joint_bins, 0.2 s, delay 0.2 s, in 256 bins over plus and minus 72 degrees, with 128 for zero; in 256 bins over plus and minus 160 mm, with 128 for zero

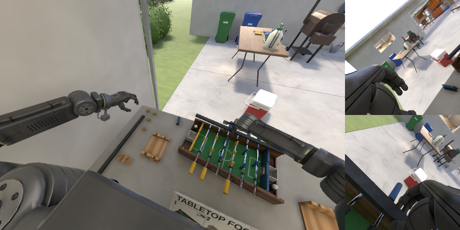R joints 69 33 -91 81 37 -62 72, 619 -168 108, -2 -5 -100, 99 -15 -2, 17, tips 13 24 104, 20 53 105, 5 54 105, -8 34 48, -18 34 44. L joints 101 107 -112 129 74 -23 7, 433 358 290, 38 -14 -91, -86 32 -41, 35, tips 13 -16 104, 20 -63 106, 5 -63 105, -8 -33 56, -18 -33 50. Torso joints 793. Base. Camera 127 30 681, 62 24 -75, 36 -93 0

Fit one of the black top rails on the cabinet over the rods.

128 128 128 128 128 128 128 8 128 128 128 128 128 128 128 128 128 128 128 128 128 128 128 128 128 128 128 128 128 128 110 128 128 128 128 128 128 128 128 128 128 128 128 128 128 128 128 128 128 128
